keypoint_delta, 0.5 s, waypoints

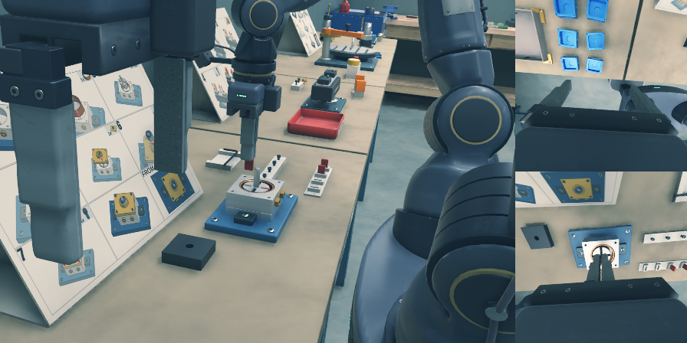R 4 289 824, 0 100 0, 27 0 96, 3. L -66 119 268, 0 100 0, 28 0 96, 110. Base. Camera 402, 2 36 93, 100 -7 0

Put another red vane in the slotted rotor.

R500505501501499502498499494 L501500500499500500499499500 B501500500
